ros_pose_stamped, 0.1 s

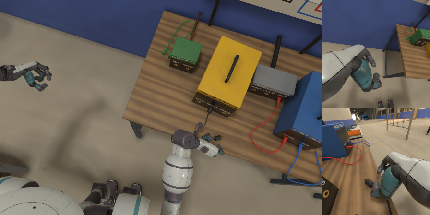R 420 -541 46, 45 -41 -79, -67 -74 0, 19, tips 24 31 133, 25 86 135, 9 54 93. L 542 320 269, -28 -60 -74, -91 -7 40, 13, tips 24 -35 133, 26 -82 135, 9 -55 93. Base. Camera 195 -239 1381, 27 1 -96, 14 -99 3
right_pose: {position: {x: 0.4197, y: -0.5408, z: 0.0457}, orientation: {x: 0.885, y: -0.339, z: 0.299, w: 0.116}}
right_gripper: {position: 0.0186}
right_thumb: {thumb_x: 0.0239, thumb_y: 0.0311, thumb_z: 0.1330}
right_index: {index_x: 0.0253, index_y: 0.0860, index_z: 0.1354}
right_middle: {middle_x: 0.0088, middle_y: 0.0541, middle_z: 0.0933}
left_pose: {position: {x: 0.5420, y: 0.3199, z: 0.2688}, orientation: {x: 0.726, y: -0.587, z: 0.085, w: 0.347}}
left_gripper: {position: 0.0131}
left_thumb: {thumb_x: 0.0244, thumb_y: -0.0347, thumb_z: 0.1335}
left_index: {index_x: 0.0259, index_y: -0.0817, index_z: 0.1354}
left_middle: {middle_x: 0.0088, middle_y: -0.0546, middle_z: 0.0930}
base: {forward: 0.0000, left: 0.0000, turn_left: 0.000}

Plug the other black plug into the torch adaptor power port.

right_pose: {position: {x: 0.4381, y: -0.5523, z: 0.0319}, orientation: {x: 0.868, y: -0.377, z: 0.296, w: 0.133}}
right_gripper: {position: 0.0190}
right_thumb: {thumb_x: 0.0242, thumb_y: 0.0310, thumb_z: 0.1331}
right_middle: {middle_x: 0.0087, middle_y: 0.0542, middle_z: 0.0936}
left_pose: {position: {x: 0.5414, y: 0.3197, z: 0.2693}, orientation: {x: 0.726, y: -0.587, z: 0.086, w: 0.348}}
